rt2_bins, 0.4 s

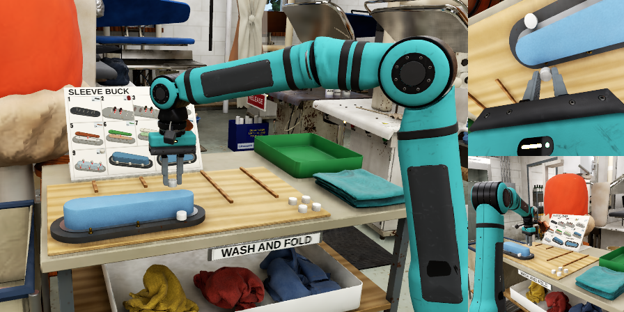R 733 98 98, 0 0 -100, 58 81 0, 23. Base. Camera -37 863 490, 58 -76 -29, -79 -61 4

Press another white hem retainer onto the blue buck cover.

0 129 128 101 128 128 128 220 128 128 128
